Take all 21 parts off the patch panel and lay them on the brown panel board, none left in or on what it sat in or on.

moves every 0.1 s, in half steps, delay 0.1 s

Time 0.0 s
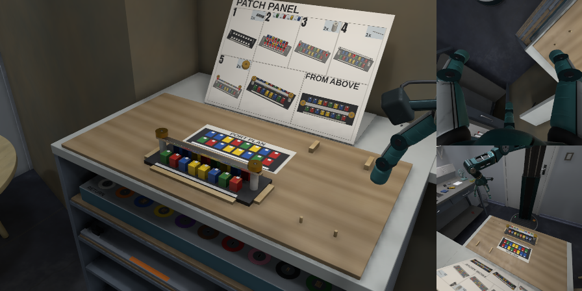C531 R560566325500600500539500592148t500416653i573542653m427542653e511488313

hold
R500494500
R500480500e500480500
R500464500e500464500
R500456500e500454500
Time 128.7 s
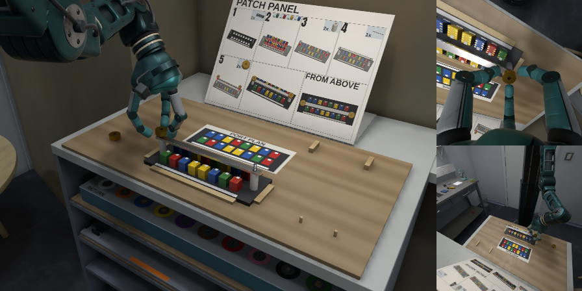C531 R471598429500600501422500562038t500473652i523513652m476514653e446532375

hold
hold
R500504502t500501500i499499500m503499499
R501508504t500504500i496498500m505497499
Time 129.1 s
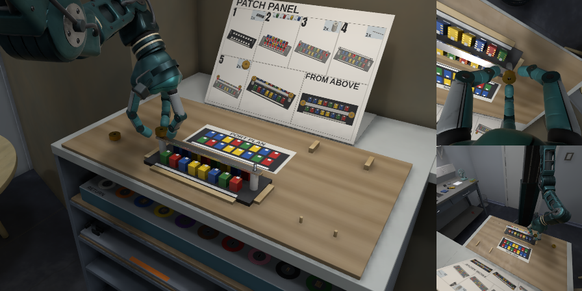C531 R471598429500600501421500562038t500473652i523513652m476514653e446532375

R500506502m505497500
Rt500504500i496498500
Rt500504500i496498500m503498500
R500500500500494500500t500504500
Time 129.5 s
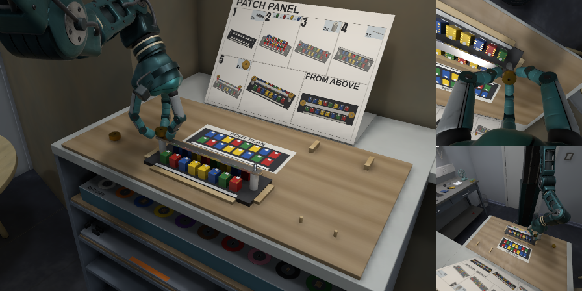C531 R471599429500600501421500562028t500477652i519511652m481511653e446531376

R500500500500464500500t500503499i495497498m505497498
R500500500500430500500t500510495i486492492m515491492
R500500498500412498500t500513493i482489489m518489489
R500500498500410498500t500511494i484491491m515491491
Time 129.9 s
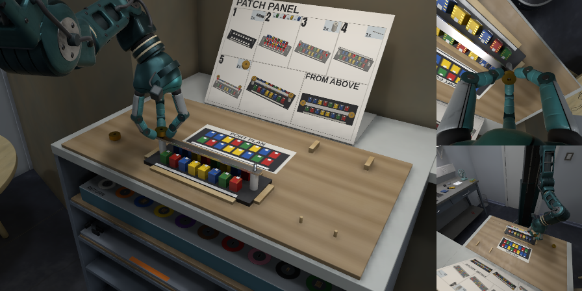C531 R471599429499600500405499531021t500481651i517510651m484509651e444535371

R500498500500410500500t500514493i480488488m520488488
R500498500502410500500t500518490i476486484m524486484
R500498500502410500500t500521489i474485482m527484481
R500500498502410500500
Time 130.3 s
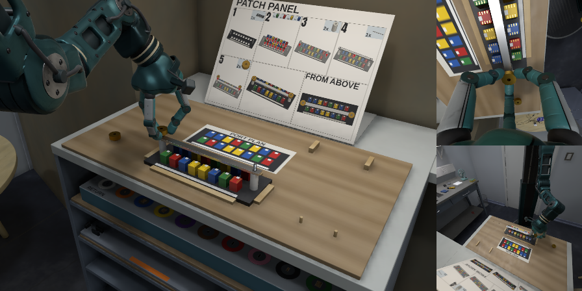C531 R471599429500600500406500465020t500481651i516509651m485509651e443542360

R502500500500410500500i474484482
R502500500500416500500
R502494500502448500500
R502488500502482500500
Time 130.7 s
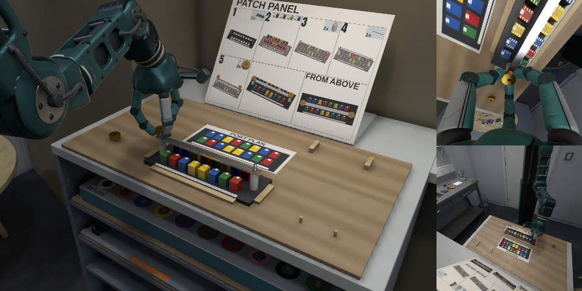C531 R471598429500600500445500417019t500482651i516509651m485509651e444546352

Rt500517491i478486486m523486485
R500496500t500513494i483490490m518489489
hold
R500500500i483489490
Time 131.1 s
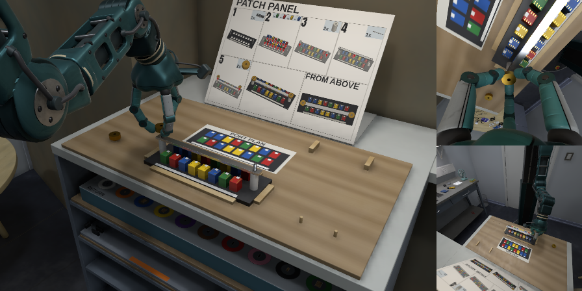C531 R471597429500600500447500415020t500481651i516509651m485509651e444546351

R500498500i483489490
R500484500
R493470504500504500500
R462480522500514500500i484489491m517489490
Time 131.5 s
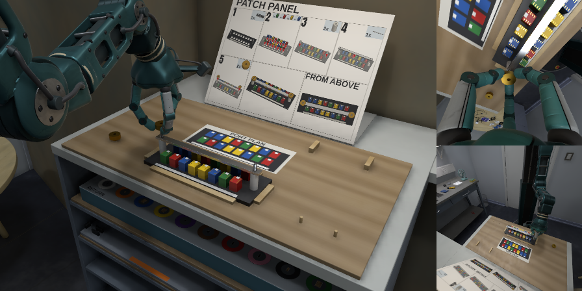C531 R471595429500600501447500415020t500481651i516509651m485509651e444546351

R433504541498524500500
R425536544498528500500
R436562538500528500500t500515493i481488489m519488488
R462570522500524500500t500517491i479486486m522486485
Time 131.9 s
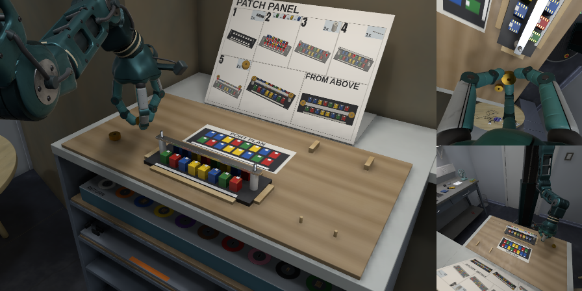C531 R458598437500600500433499426020t500481651i516509651m485509651e441544358

R486562509500518500500t500519490i477485485m524485484
R496546501500510500500i477485485m523485484
R500530498t500518490i477485485m523485484
R500514500i478486485m523485484
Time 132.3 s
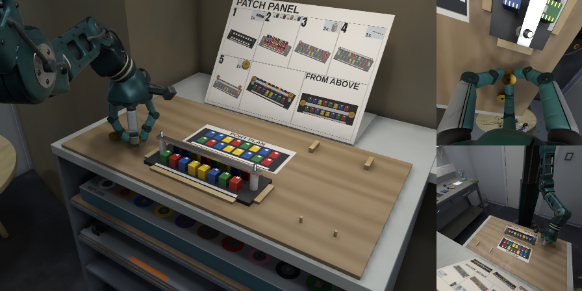C531 R454610439500600499425499434020t500481651i516509651m485509651e438541363

R500504500502500500500t500513494i484489491m517489490
Rt500512494i485489491m516489490
Ri484489491m517489490
Ri484489491m517489490
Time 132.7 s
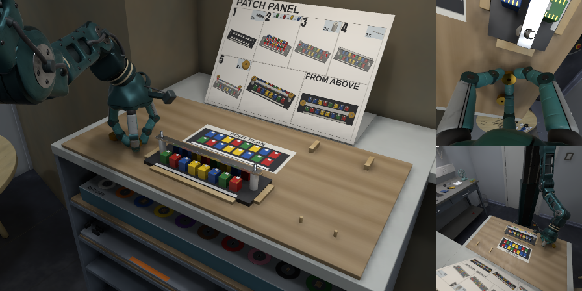C531 R454612439500600500425500434020t500481651i516509651m485509651e438541363

Ri484489491m517489490
Ri484489490m516489490
Ri484489490m516489490
Ri484489490m516489490
Ri484489491m516488490
Ri484489491m517488490
Ri484488490m517488490
R502500500t500507497i492494495m509494495
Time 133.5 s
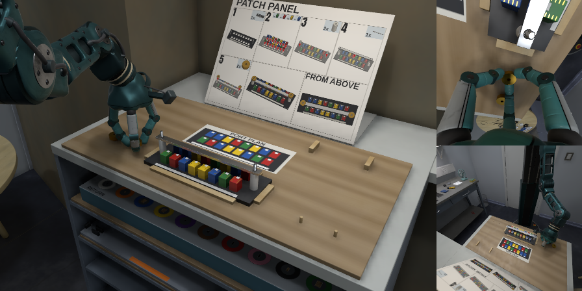C531 R454612439500600500425500434020t500481651i516509651m485509651e438541363

Rt500499500i499500500m501500500
Ri501500500m499500500
Rt500499500i501501500m499501500
R500500500t500499500i502501500m498501500
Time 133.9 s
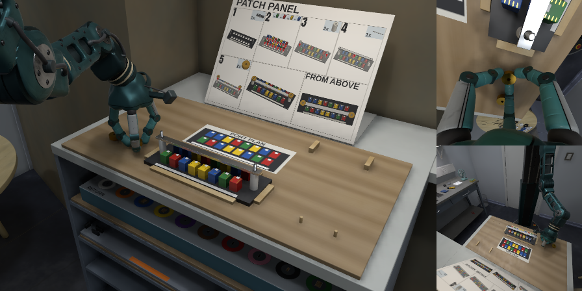C531 R455612439500600500425500434023t500479651i517510652m484510652e438541363

Rt500498500i502501500
Rt500493500i507504500m492504500
Ri507504500m491505500
Rt500495501i506503501
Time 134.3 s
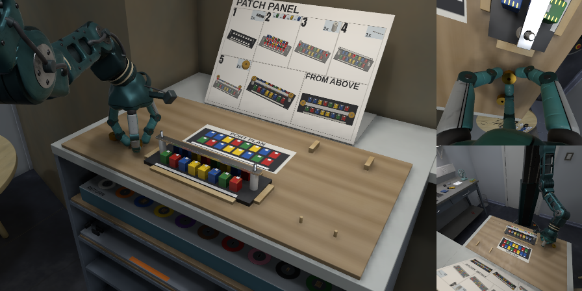C531 R455612439500600500425500434029t500476651i520511652m481511652e438541363

Rm497502501
R500492500m500500501
R500480500
R502462498500506500500
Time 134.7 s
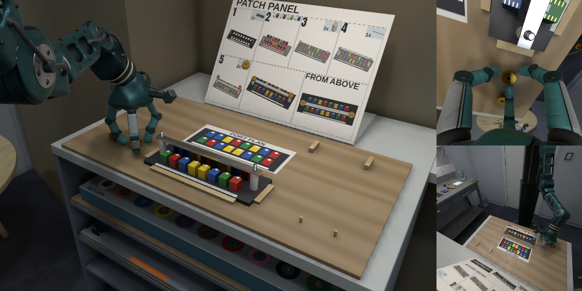C531 R455611439500600500425500434042t500471652i525514652m474515652e438541363

R505440497500516500500
R518430490500526500500
R539432480498532500500
R559450467498534500500
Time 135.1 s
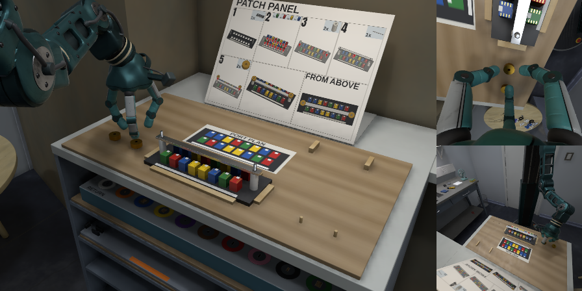C531 R456599438500600501418500442042t500471652i525515653m475515653e438542362

R571472461498534500500
R579490455498534500500
R580496455500534500500
R579500457500534500500
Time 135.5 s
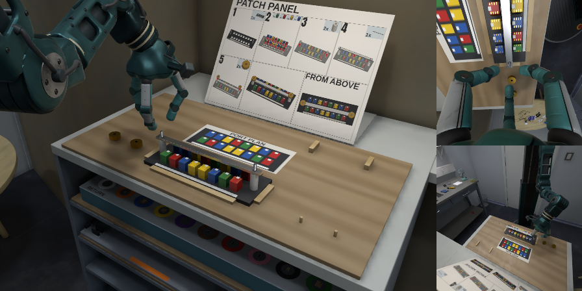C531 R471592430499600500406499465042t500471652i525515653m475515653e443543359

R579502455498534498500
R577508457498534498500
R571520461500532498500
R555530470500528500500
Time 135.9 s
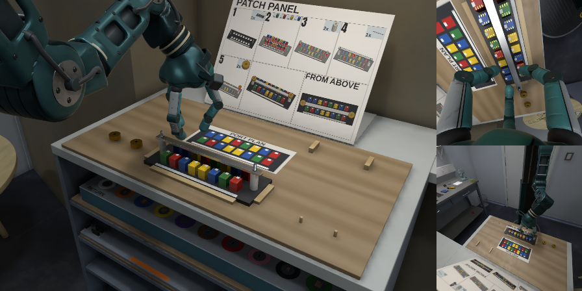C531 R488593420499600500400499490042t500471652i525515653m475515653e449543357

R531540481500520500500
R513538493500512498500
R502528498
R498514500
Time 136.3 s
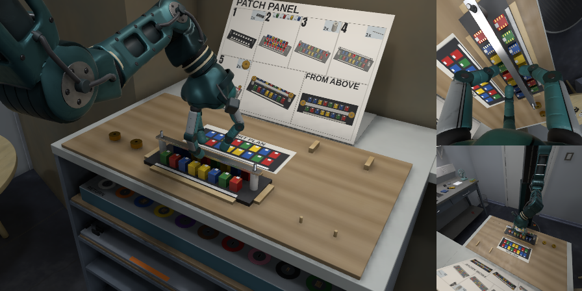C531 R496600416499600500400499506042t500471652i525515653m475515653e452543356

R498506500500500500500
hold
hold
hold
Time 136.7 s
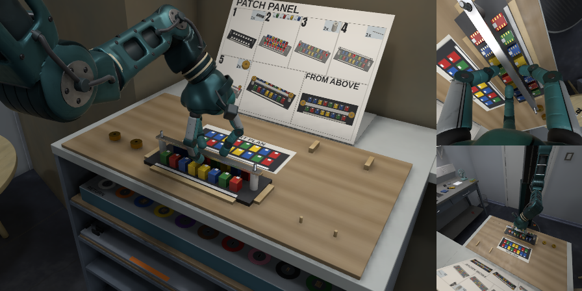C531 R496602416500600500400500506042t500471652i525515653m475515653e452543357

hold
R500498500e500508500
Re500518500
Re500524500
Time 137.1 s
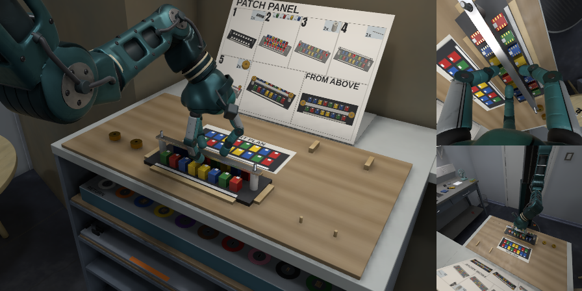C531 R496602416500600500400500506042t500471652i525515653m475515653e452543357

Re500526502
Re500530502
Re501534504
Re501536506
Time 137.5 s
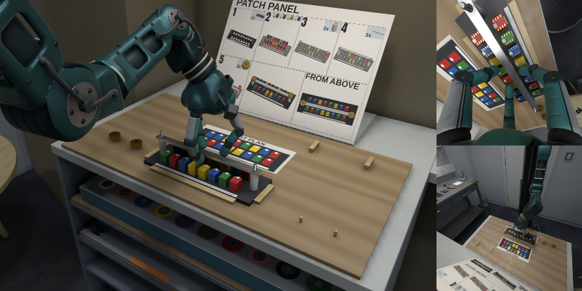C531 R496602416500600500400500506042t500471652i525515653m475515653e452549357

Re503536505
Re504536507
Re504536509
Re504536509
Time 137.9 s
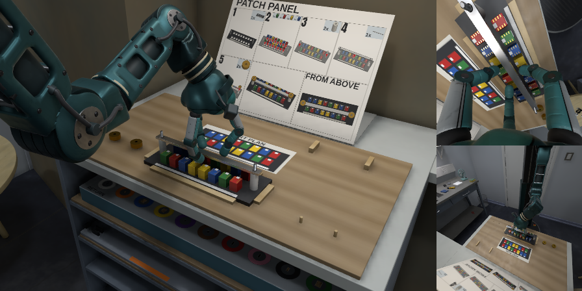C531 R496602416500600500400500506042t500471652i525515653m475515653e452557358

Re504536509
Re504534511
Re504530511
Re504524509
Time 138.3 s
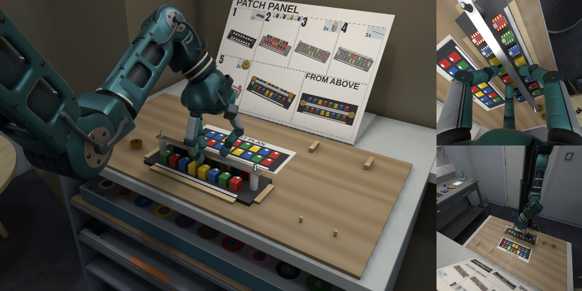C531 R496602416500600500400500506042t500471652i525515653m475515653e453565359

R500502500e504518507
Re503514505
hold
hold
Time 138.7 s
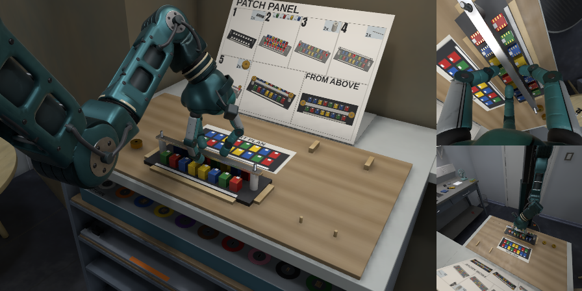C531 R496602416500600500400500506042t500471652i525515653m475515653e454569361

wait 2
Rt500502500i498499500m502499500
Rt500505500i496497500m505497500
R498500502
Rt500505500i495497500m505497500
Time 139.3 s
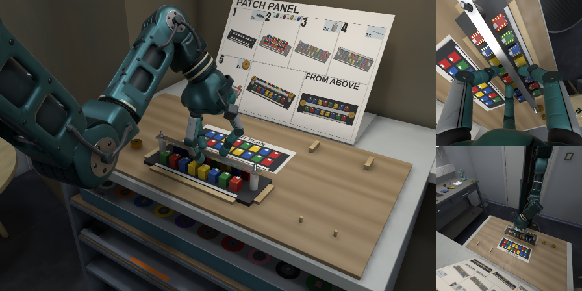C531 R496602416500600500400500506038t500473652i524514653m477514653e454569361

Rt500505500i495497500m505497500
Rt500505500i495497500m505497500
Rt500505500i500500499m505497500
Rt500505500i500500499m505497500
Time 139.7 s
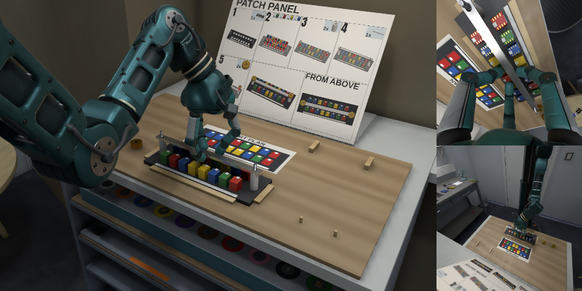C531 R495602416500600500400500506026t500480652i520511653m483510653e454569361

Rt500505500m505497500
Rt500505500m505497500
Rt500505500m505497500
Rt500505500m505497500
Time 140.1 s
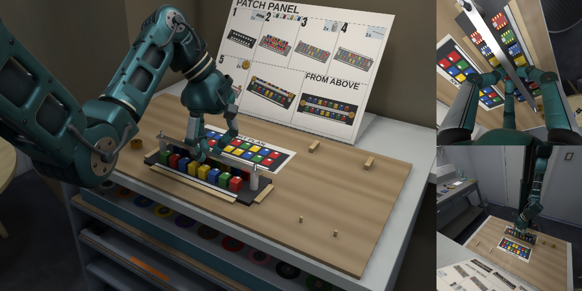C531 R496602416500600500400500506018t500486652i521512653m488507653e454569361

Rt500505500m506497499
Rt500505500m506497499
Rt500501500m502499499
Rt500504497i493496497m507496495
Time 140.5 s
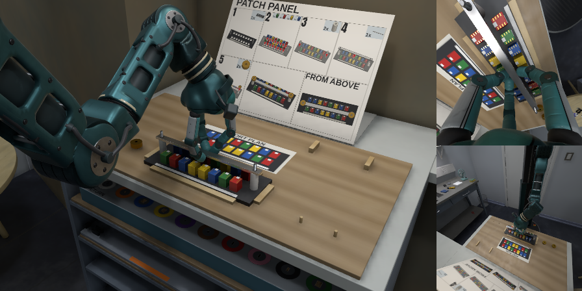C531 R496602416500600500400500506011t500491653i521512653m493504653e454569361

Rt500508495i488493495m512493492
Rt500510494i485491493m514492490
hold
R500488500
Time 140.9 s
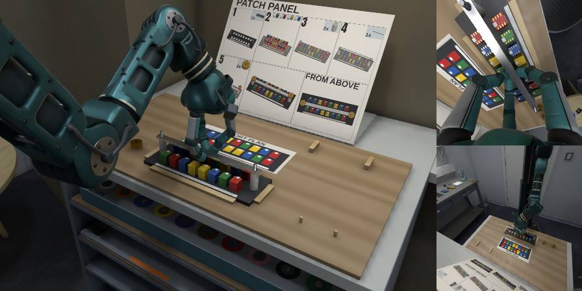C531 R496602416500600500400500506008t500492652i520511652m494503652e454569361

R500474500
R500470500
R500474500
R500482500
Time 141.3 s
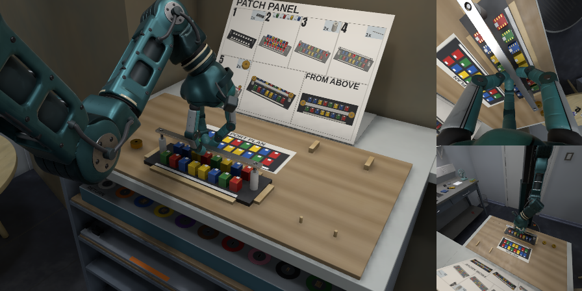C531 R496598416500600500400500506008t500493651i520511652m494503652e454568363

hold
hold
hold
R505490493
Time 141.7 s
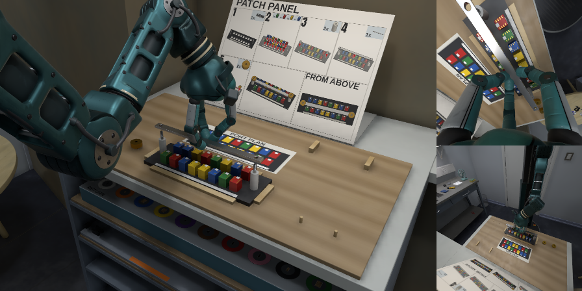C531 R496596416500600500400500506008t500493651i520511652m494503652e455568363

R513482483
R527484464
R540490445
R549496433
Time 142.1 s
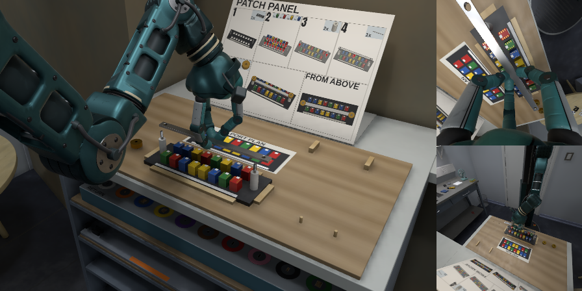C531 R500593411500600500400500506008t500493651i519511652m494503652e456568362

R553498430
R552500428
R553500430
R551500430
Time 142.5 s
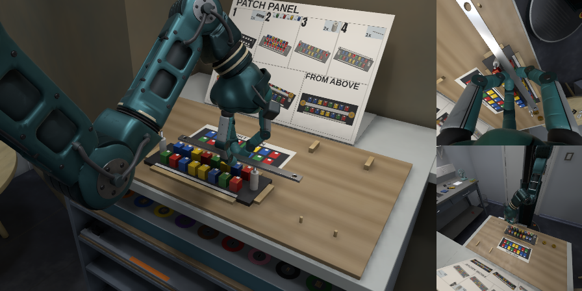C531 R511593395499600500400499506008t500493651i519511652m494503652e460571354

R551502430
R551512432500500498500
R548526435
R536546450
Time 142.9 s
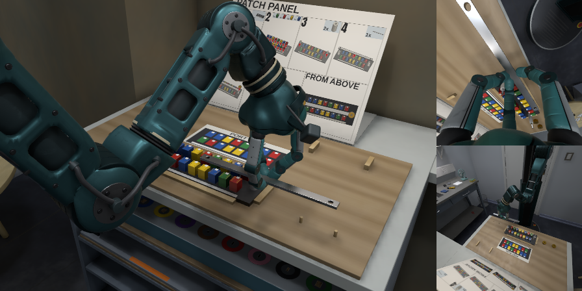C531 R522594380500600500400500506008t500493651i519511652m494503652e464573346

R525562464
R514564481
R505554493
R500538498
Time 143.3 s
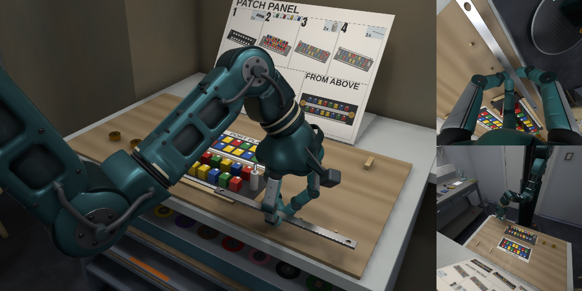C531 R527607374500600500400500506008t500493651i519511652m494503652e462576339

R500524500
R500512500
hold
hold
